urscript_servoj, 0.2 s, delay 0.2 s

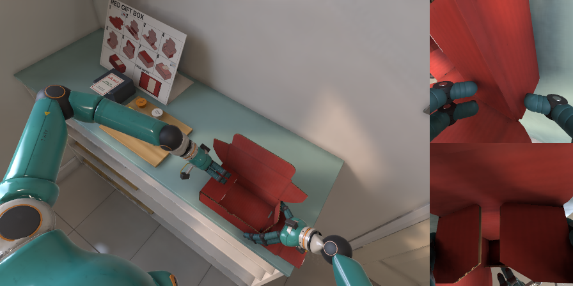R joints 65 71 -56 103 120 -44 -150, 489 -125 850, 8 77 -63, -100 10 0, 126, tips 0 -79 143, 12 71 146, -12 80 142. L joints 93 70 -81 116 75 -32 -30, 520 67 889, 35 -59 -73, 34 80 -49, 47, tips 0 32 130, 12 -33 131, -12 -31 130. Torso joints 429. Base. Camera 158 -110 1645, 49 29 -82, 59 -80 7
servoj([1.1276, 1.2417, -0.9772, 1.8022, 2.0873, -0.7700, -2.6249]) # right
rq_move(0) # right
set_thumb([0.000, -0.079, 0.143]) # right
set_index([0.012, 0.071, 0.146]) # right
set_middle([-0.012, 0.080, 0.142]) # right
servoj([1.6194, 1.2201, -1.4210, 2.0246, 1.3095, -0.5661, -0.5279]) # left
rq_move(160) # left
set_thumb([0.000, 0.032, 0.130]) # left
set_index([0.012, -0.033, 0.131]) # left
set_middle([-0.012, -0.031, 0.130]) # left
set_torso([0.429])
set_base([0.000, 0.000, 0.0000])

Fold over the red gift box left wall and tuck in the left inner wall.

servoj([1.1343, 1.2382, -0.9787, 1.7962, 2.0903, -0.7813, -2.6232]) # right
rq_move(9) # right
set_thumb([0.000, -0.061, 0.150]) # right
set_index([0.012, 0.052, 0.150]) # right
set_middle([-0.012, 0.072, 0.146]) # right
servoj([1.6229, 1.1174, -1.4062, 2.1339, 0.8295, -0.9013, -0.1045]) # left
rq_move(161) # left
set_thumb([0.000, 0.032, 0.129]) # left
set_index([0.012, -0.032, 0.132]) # left
set_base([0.000, 0.000, -0.0001])
